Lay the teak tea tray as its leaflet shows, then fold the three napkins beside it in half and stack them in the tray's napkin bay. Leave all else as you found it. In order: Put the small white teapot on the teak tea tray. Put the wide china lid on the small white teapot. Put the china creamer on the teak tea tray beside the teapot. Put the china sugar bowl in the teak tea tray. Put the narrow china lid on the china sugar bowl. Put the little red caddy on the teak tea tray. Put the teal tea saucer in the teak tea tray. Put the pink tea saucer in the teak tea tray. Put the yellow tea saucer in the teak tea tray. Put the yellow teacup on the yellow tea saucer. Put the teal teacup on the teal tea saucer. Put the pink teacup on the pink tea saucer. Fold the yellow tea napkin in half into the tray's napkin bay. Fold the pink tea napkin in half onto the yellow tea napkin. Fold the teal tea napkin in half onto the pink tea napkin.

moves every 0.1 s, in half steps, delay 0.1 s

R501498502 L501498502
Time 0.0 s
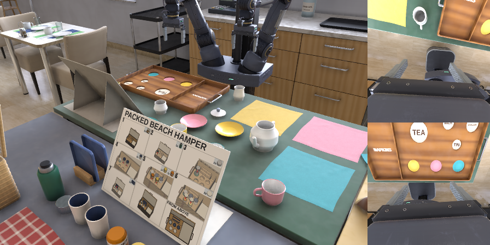C531 R483619671500600500417500555110e501565747 L577624639500600500416500554110e637561690

R501496502 L501496502
R501486502e499488498 L500486503e499488498
R500474503e500474500 L500474503e499474498
R500460503e500460500 L501462502e499460498
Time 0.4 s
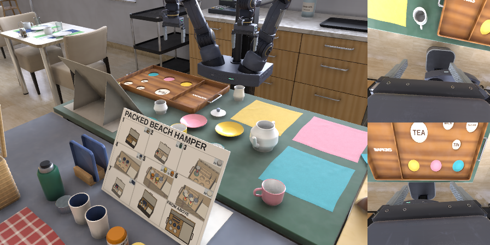C531 R483616671500600500417500555110e501563747 L577621639500600500416500554110e637559690

R501452502e500458500 L501454502e500456500
R501442502e500456497 L501442502e500456500
R501448502e500458497 L500446503e500456500
R501454502e499458498 L500454503e499458498
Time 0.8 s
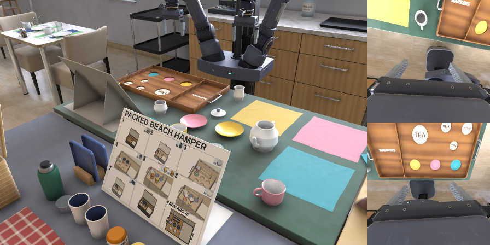C531 R483605671500600500417500555110e501554747 L577610639500600500416500555110e637550690

R501458502e499458498 L500458503e499458498
R500454503e500456500 L501454502e499456498
R501456504e500456500 L501456502e500456500
R503456503e500456500 L501456502e500456500
